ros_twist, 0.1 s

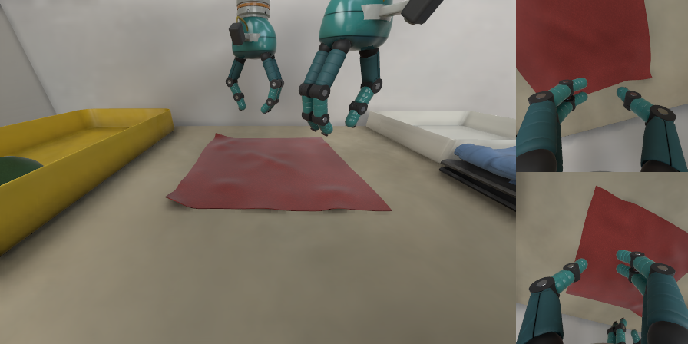R 462 -117 93, 3 -1 -100, -41 91 -3, 42, tips 0 -30 146, 12 28 147, -12 29 147. L 615 9 92, 0 0 -100, 40 92 0, 42, tips 0 30 145, 12 -29 147, -12 -29 147. Base. Head 0 29. Camera 186 0 155, 88 0 -48, 0 -100 0

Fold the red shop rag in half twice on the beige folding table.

right_twist: {linear: {x: -0.097, y: 0.145, z: 0.005}, angular: {x: 0.03, y: 0.06, z: -0.72}}
right_gripper: {position: 0.042}
right_thumb: {thumb_x: 0.000, thumb_y: 0.000, thumb_z: 0.000}
right_index: {index_x: 0.000, index_y: 0.000, index_z: 0.000}
right_middle: {middle_x: 0.000, middle_y: 0.000, middle_z: 0.000}
left_twist: {linear: {x: 0.001, y: -0.047, z: 0.000}, angular: {x: 0.00, y: 0.00, z: 0.69}}
left_gripper: {position: 0.042}
left_thumb: {thumb_x: 0.000, thumb_y: 0.000, thumb_z: 0.000}
left_index: {index_x: 0.000, index_y: 0.000, index_z: 0.000}
left_middle: {middle_x: 0.000, middle_y: 0.000, middle_z: 0.000}
cmd_vel: {linear: {x: 0.000, y: 0.000}, angular: {z: 0.00}}
head: {pan: 0.00, tilt: 0.00}
